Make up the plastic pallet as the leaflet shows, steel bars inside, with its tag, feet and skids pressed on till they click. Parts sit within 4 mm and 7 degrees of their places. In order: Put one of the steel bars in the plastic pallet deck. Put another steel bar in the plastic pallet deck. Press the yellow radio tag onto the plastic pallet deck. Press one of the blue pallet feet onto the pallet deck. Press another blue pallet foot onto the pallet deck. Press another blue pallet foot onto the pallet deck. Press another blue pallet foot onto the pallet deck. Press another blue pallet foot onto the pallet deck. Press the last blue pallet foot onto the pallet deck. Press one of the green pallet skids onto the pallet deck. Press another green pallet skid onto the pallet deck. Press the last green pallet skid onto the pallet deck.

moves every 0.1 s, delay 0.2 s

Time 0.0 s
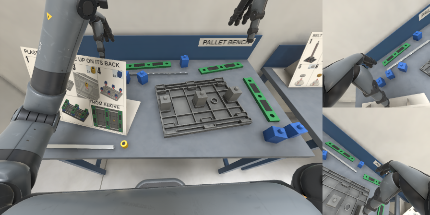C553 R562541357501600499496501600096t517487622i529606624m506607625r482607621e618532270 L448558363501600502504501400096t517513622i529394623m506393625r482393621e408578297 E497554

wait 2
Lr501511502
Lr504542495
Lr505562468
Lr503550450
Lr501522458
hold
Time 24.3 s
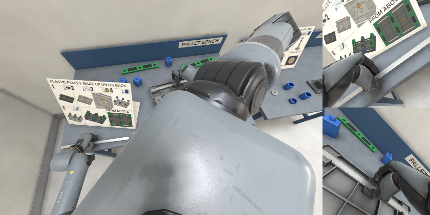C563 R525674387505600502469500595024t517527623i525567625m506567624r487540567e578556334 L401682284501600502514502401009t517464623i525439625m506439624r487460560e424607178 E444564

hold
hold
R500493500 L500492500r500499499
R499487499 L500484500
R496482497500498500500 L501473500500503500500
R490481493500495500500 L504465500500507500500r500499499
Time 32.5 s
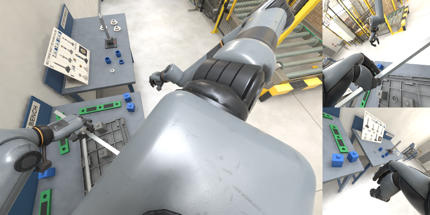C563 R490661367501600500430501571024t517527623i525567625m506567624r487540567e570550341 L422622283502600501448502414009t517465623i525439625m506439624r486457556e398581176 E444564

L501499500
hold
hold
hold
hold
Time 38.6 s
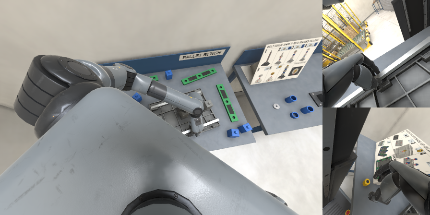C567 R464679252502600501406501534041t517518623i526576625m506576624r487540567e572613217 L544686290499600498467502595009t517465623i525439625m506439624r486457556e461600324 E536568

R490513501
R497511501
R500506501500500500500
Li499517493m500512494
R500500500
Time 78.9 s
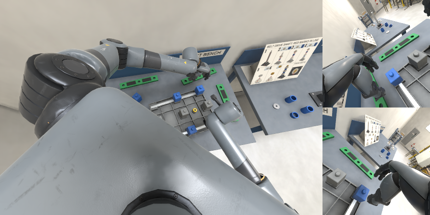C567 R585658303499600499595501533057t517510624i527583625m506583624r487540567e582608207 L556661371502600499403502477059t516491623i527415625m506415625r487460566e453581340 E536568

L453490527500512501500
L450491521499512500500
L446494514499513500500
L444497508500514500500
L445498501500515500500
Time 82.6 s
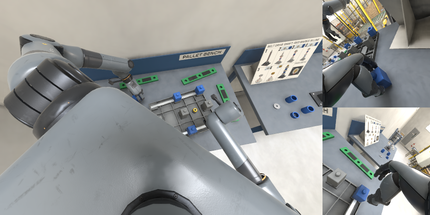C567 R585658303500600499595501533057t517510624i527583625m506583624r487540567e583608207 L456690349501600498425502566042t516482624i526423625m506424625r487460566e409571325 E536568

Lt502484497i500506498m500506497r500500498
Lt503472493i499511497m500511495r500500497
Lt503470492i499513497m500513495r500500497
Lt503469491i499516496m500516495r500500497
Lr500500497
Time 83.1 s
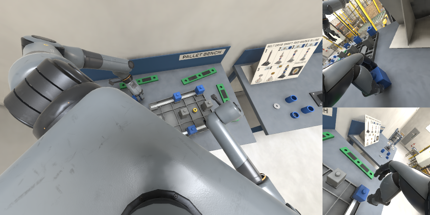C567 R585658303500600499595501533057t517510624i527583625m506583624r487540567e583608207 L456690349500600498425502566038t517481623i526426625m506426624r487460564e409571325 E536568

L500498500r500500497
L500493500r500500497
L500487500
L502479499500503500500r500499498
L505473497500506500500e496477505
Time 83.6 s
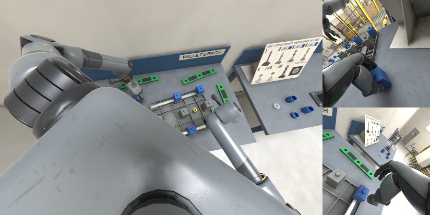C567 R585658303500600499595501533057t517510624i527583625m506583624r487540567e583608207 L456688349500600498424501566038t517481623i526426625m506426624r487460559e408569325 E536568

L512470493500509500500
L520472490499512500500r500499499
L528479486499515500500
L533486483500517500500
L535494481500518500500
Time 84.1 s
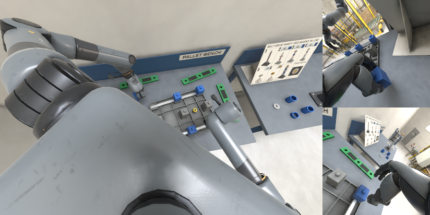C567 R585658303500600499595501533057t517510624i527583625m506583624r487540567e583608207 L463674346500600498436502577038t517481623i526426625m506426624r487458557e408560328 E536568

L536499481500517500500
L534504481500514500500
L530508484500511500500
L520513489500507500500
L510516494500504500500e513513503
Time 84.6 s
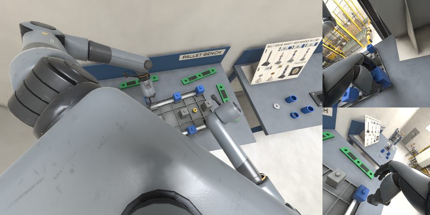C567 R585658303500600499595501533057t517510624i527583625m506583624r487540567e583608207 L481673336500600498462501592038t517481623i526426625m506426624r487458557e416569331 E536568

L503513498
L501509500
L500505500
L500503499
hold
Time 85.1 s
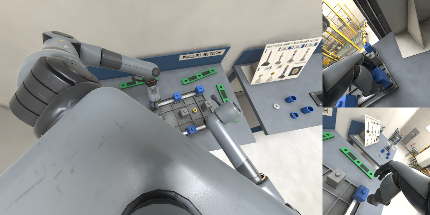C567 R585658303500600499595501533057t517510624i527583625m506583624r487540567e583608207 L486680333499600498467502594038t517481623i526426625m506426624r487458557e420574332 E536568

hold
hold
L500502501500501500500
L500505501501502500500
L500506500
L500505500
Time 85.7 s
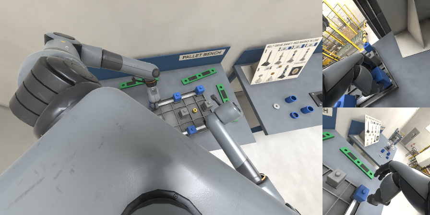C567 R585658303500600499595501533057t517510624i527583625m506583624r487540567e583608207 L486681334499600498468501595038t517481623i526426625m506426624r487458557e421575332 E536568

L500505500
L500505500
L500505500
L500506500
L500506500
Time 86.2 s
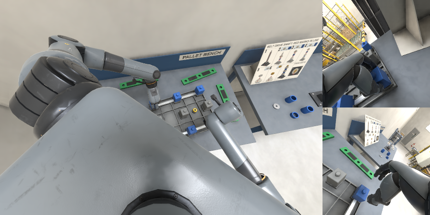C567 R585658303500600499595501533057t517510624i527583625m506583624r487540567e583608207 L486684334499600499468501595038t517481623i526426625m506426624r487458557e422577332 E536568

L500507500
hold
hold
L499504501
L499501501
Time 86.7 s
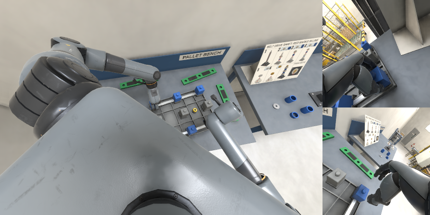C567 R585658303500600499595501533057t517510624i527583625m506583624r487540567e583608207 L486685334499600499468501595038t517481623i526427624m506427624r487458557e422578332 E536568

L499499501
L499498501
L499497501
hold
hold
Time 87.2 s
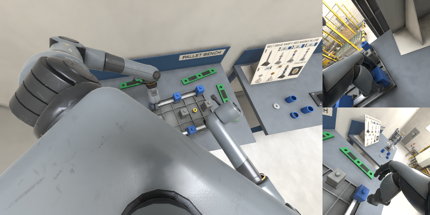C567 R585658303499600499595501533057t517510624i527583625m506583624r487540567e583608207 L485685333499600499468501595038t516481623i526426625m506426625r487458557e421577331 E536568

R506499496 L500500501t501484497i500508499m500508498
R513498492500502500500 L500501501t500501500i500501500m500501500
R520496488500504500500 Li500499500m500499500
R525495485500505500500 Lt500501500i500499500m500499500
R533494482500507500500e510491482 L499500501t500501500i500498500m500498500
R539494478500509500500e511490482 L499498500t500502500i500498500m500498500
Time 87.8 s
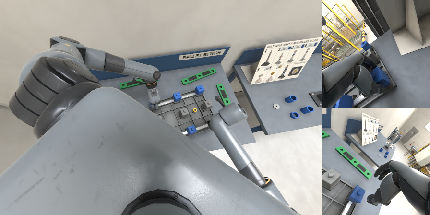C567 R591657299499600499596501529057t517510624i527583625m506583624r487540567e585607202 L486685334499600499468501595042t516483623i526424625m506424625r487458557e422577332 E536568

R542492476500511500500e508491482 L500492500t500508500i501492500m500492500r500501503
R543492474500514500500e506492484 L500484500i501491500m500492500r500502506
R543492474500515499500e505492486 L500475500t500505500i500496500m500496500r500502506
R543493474500515499500e505493488 L501470500499498500500t500501500r500501505
R544493473500516500500e505493490 L504468502499491500500i500502500r500500504
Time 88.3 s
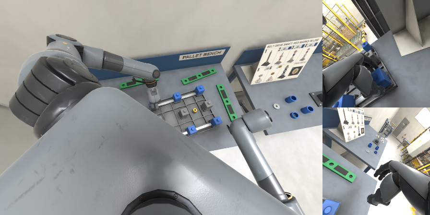C567 R613653286499600499600501508057t517510624i527583625m506583624r487540567e589602192 L485680334499600499468501595057t516490624i527415625m506416625r487459562e419573332 E536568

R544493473499516500500e505493492 L507469505500485500500
R544492474499515499500e505493494 L510475507500483500500
R544492476500514499500e506493496 L513481510499482500500
R542493477500512500500e507492496 L514486511499482500500
R539493479499509500500 L514489512500482499500
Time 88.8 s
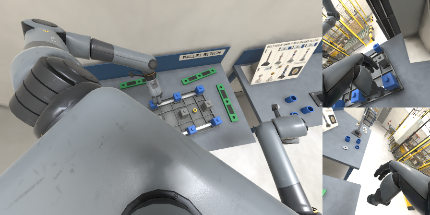C567 R637649272499600500598501480057t517510624i527583625m506583624r487540567e592598188 L489665336499600499448501586057t516490624i527417625m506416625r487460566e414563332 E536568

R533493482499507500500 L514491511500482499500
R527494484500505499500 L513492510500482500500
R520496488500504499500 L513493510500482500500
R514498491 L513492511500482499500
R507498496 L514492512500482499500
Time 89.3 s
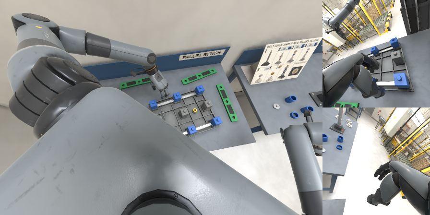C567 R655646261499600499594501466057t517510624i527583625m506583624r487540567e594595187 L496659342500600498422501563057t516490624i527417625m506416625r487460566e412560332 E536568

L514493512500482500500
R500500500 L513492512500482500500
L513491511501482500500
L515489511501483500500e501495502
L516488512500483500500e502496503
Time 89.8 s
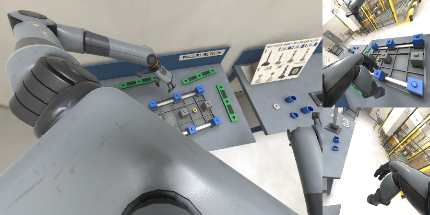C567 R658646260499600499594501465057t517510624i527583625m506583624r487540567e595594186 L503655349501600498406501533057t516490624i527417625m506416625r487460566e412559332 E536568

L517486513500483499500
L517486513500484499500
L515487511500488500500
L511490508500492500500
L505494505
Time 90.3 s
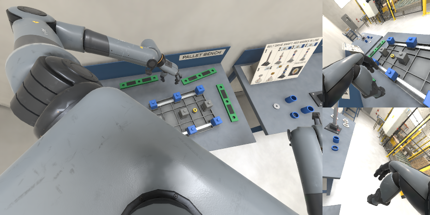C567 R658645260499600499594500465057t517510624i527583625m506583624r487540567e595594186 L512648355501600498400501503057t516490624i527417625m506416625r487460566e414558333 E536568

hold
L500500501
hold
B500500501
B500500508
B500500520
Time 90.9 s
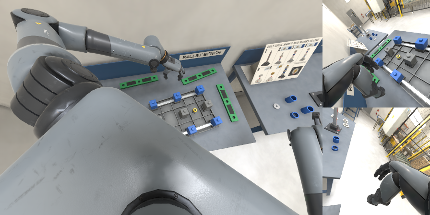C567 R658645260499600499594500465057t517510624i527583625m506583624r487540567e595594186 L515646357502600498400501498057t516490624i527417625m506416625r487460566e414559333 E536568

L499500500 B500500536
R498499502 B500500549
L497500501 B500500560
B500500567
B500500571
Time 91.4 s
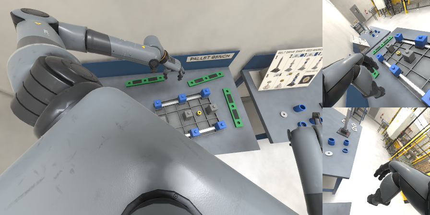C567 R657645260499600499594501465057t517510624i527583625m506583624r487540567e595594189 L514646357501600499400501498057t516490624i527417625m506416625r487460566e411559332 E536568

R500500500 L499500499500499500500 B501500573
B501500572
B501500570
B501500563
B501500553
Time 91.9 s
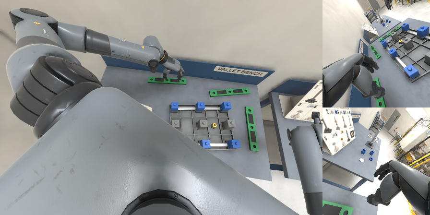C567 R657645261499600499594500465057t517510624i527583625m506583624r487540567e596594190 L514646357501600498400501497057t516490624i527417625m506416625r487460566e411559331 E536568

L501499499 B501500541
R501500498 L502499499 B501500527
B501500513
R502501497 L502500499500501500500
hold
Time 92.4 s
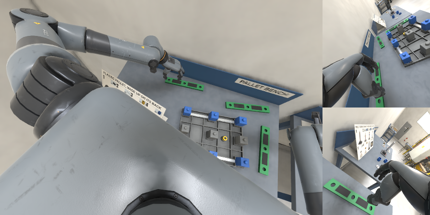C567 R658645260499600499594500465057t517510624i527583625m506583624r487540567e596594187 L514646357502600498400502497057t516490624i527417625m506416625r487460566e414559333 E536568

L501500500
hold
hold
hold
R500502500 L500502500
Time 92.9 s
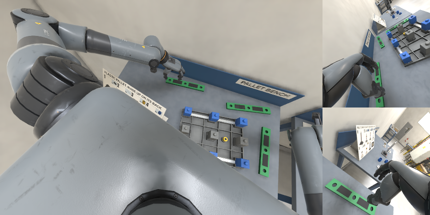C567 R658645260499600499594500465057t517510624i527583625m506583624r487540567e595594186 L515646357502600498400502498057t516490624i527417625m506416625r487460566e414559333 E536568

R500508500e500508500 L500508500e500508500
R500516500e500517500 L500516500e500516500
R500522500e500522500 L500522500e500522500
R500526500e499523500 L500526500e501524500
R500526500e499522501 L500526500e501524500
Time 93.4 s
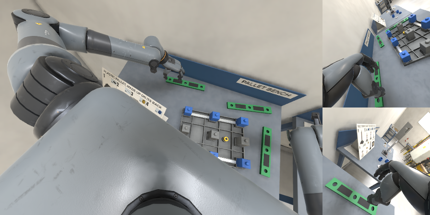C567 R658646260499600499594500465057t517510624i527583625m506583624r487540567e595595187 L515646357502600498400502498057t516490624i527417625m506416625r487460566e414561334 E536568

R500522500e500520500 L500521500e500522500
R500519500e500520500 L500519499e500520500
R500519500e500520500 L500519499e500520500
R500519500e500520500 L500518500e500519500
R500519500e500520500 L500519500e500520500
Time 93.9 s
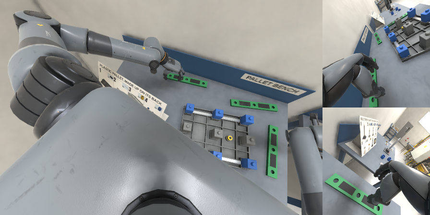C567 R658647260499600499594500465057t517510624i527583625m506583624r487540567e595596187 L514647357502600498400502498057t516490624i527417625m506416625r487460566e414561333 E536568

R500519500e500520500 L500520500e500520500
R500520500e500520500 L500521500e500521500
R500517500e501519500 L500517500e500518500
R500511500e501516499 L500511500e499513500
R500504500e501508499
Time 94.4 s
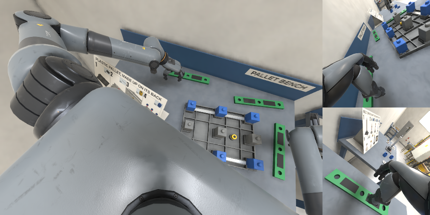C567 R658647260499600499594500465057t517510624i527583625m506583624r487540567e595596187 L515647357502600498400502498057t516490624i527417625m506416625r487460566e414561333 E536568

hold
hold
hold
hold
R499507500t500496500i500504500m500504500
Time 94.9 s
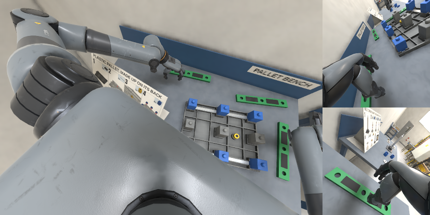C567 R658645260499600499594500465057t517510624i527583625m506583624r487540567e595594186 L515645357502600498400502498057t516490624i527417625m506416625r487460566e414559333 E536568

R499514500
R498519500
R498519501
R499517500
R499512500
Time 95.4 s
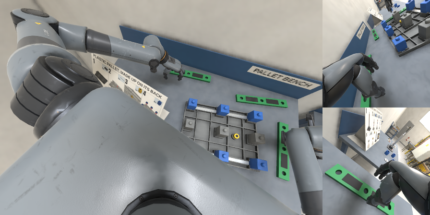C567 R657652260499600499594501465064t516506624i527587625m506587624r487540567e593596187 L515646357502600498400502498057t516490624i527417625m506416625r487460566e414559333 E536568

R499506500
hold
hold
R500508500
R500517499501501500500
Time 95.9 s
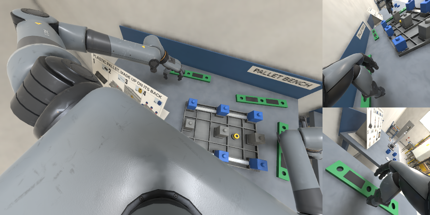C567 R657656260499600499594500465064t516506624i527587625m506587624r487540567e593597188 L515646357502600498400502498057t516490624i527417625m506416625r487460566e414559333 E536568

R499522499
R499523500t500503500i500498500m500497500
R499518501t500508500i499492500m500492500
R500511500t500512500i499489500m500488500
R500505500t500511500i499489500m500488500
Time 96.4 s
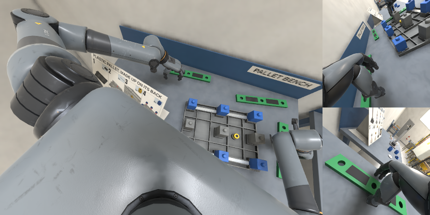C567 R657666260499600500593501464058t516509624i527584625m506584624r487540567e591600190 L515646357502600498400502498057t516490624i527417625m506416625r487460566e414559333 E536568

Rt500510500i499489500
R499502499t501499500i500499500m500500499
Rt501510498i500495498m500496498r500500499
Rt502522495i499490497m500490497r500500497
Rt503530492i499486497m500486496
Rr500500497
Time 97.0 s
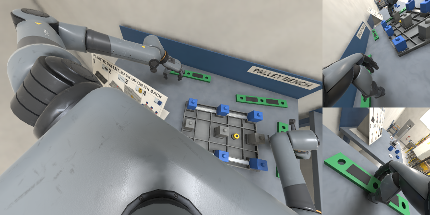C567 R657667260499600500593501464044t516515624i526576624m506576624r487540566e591600191 L515646357502600498400502498057t516490624i527417625m506416625r487460566e414559333 E536568

Rt503531492i499484497m500485496r500500497
R500500499r500500497
R501495499r500500497e504496498
R501487500
R500476502500499500500r500501497
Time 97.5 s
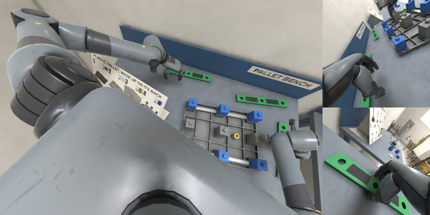C567 R656667260499600500593501464042t516517623i526575624m506575624r487540561e591599190 L515646357502600498400502498057t516490624i527417625m506416625r487460566e414559333 E536568

R497468502
R493462503500498500500
R488459504500497500500r500501499
R479463506500496500500e503493492
R470469509499496500500e501496494
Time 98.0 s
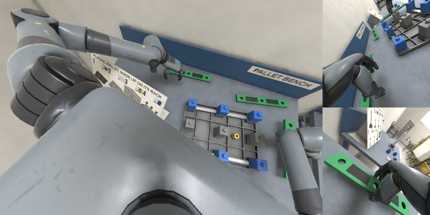C567 R655652261499600500594501466042t516517623i526575624m506575624r487541557e593596186 L515646357502600498400502498057t516490624i527417625m506416625r487460566e414559333 E536568

R461478511499496500500e497502498
R455485513500496501500e494506500
R453489514500496501500e493508503
R454491514500496500500e494508505
R460494512500497500500
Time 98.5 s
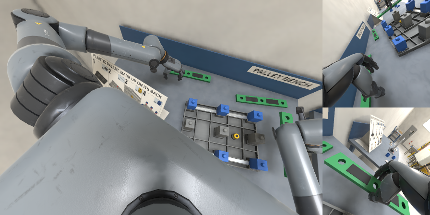C567 R636639267499600500596501473042t516517623i526575624m506575624r487542557e591597185 L515646357502600498400502498057t516490624i527417625m506416625r487460566e414559333 E536568

R466498509500498501500
R477504506500498501500
R488510504
R495511501
R498510500
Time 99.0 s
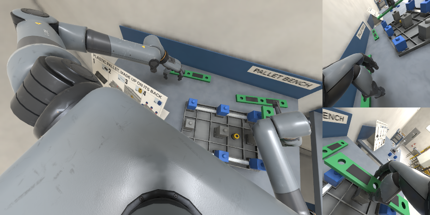C567 R618638272499600500598500478042t516517623i526575624m506575624r487542557e588601187 L515646357502600498400502498057t516490624i527417625m506416625r487460566e414559333 E536568

R500506500
hold
hold
R499502500
R499505500499500501500
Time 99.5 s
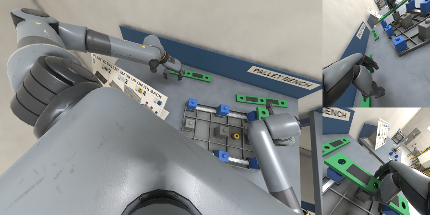C567 R618642272499600500598501478042t516517623i526575624m506575624r487542557e587601187 L515646357502600498400502498057t516490624i527417625m506416625r487460566e414559333 E536568

R500506499
R500505500
R500505500
R500505500
R500506500
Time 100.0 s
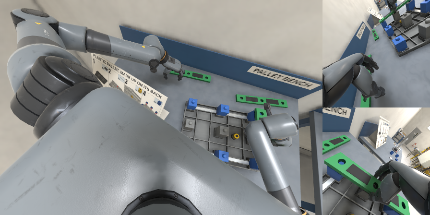C567 R617645272498600499598502478042t516517623i526575624m506575624r487542557e586602187 L515646357502600498400502498057t516490624i527417625m506416625r487460566e414559333 E536568

R499507500
R499506500
R500507500
R500507500
R500506500
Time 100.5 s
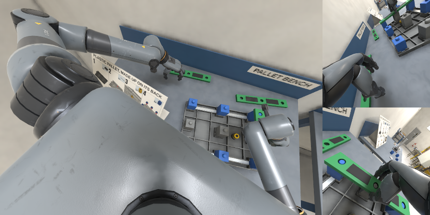C567 R618647272499600499598501478042t516517623i526575624m506575624r487542557e586602188 L515646357502600498400502498057t516490624i527417625m506416625r487460566e414559334 E536568

R500503500
R500500500500500501500e503498499
R500498500
R500497500
hold
R500497501
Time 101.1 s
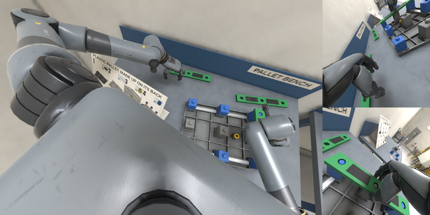C567 R617646272498600499598502478042t516517623i526575624m506575624r487542557e586602187 L514645357502600498400502498057t516490624i527417625m506416625r487460566e414559333 E536568

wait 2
Le502495503
Le505486507
L500500500e508480509
R500497500 Le510479510
Le509480509
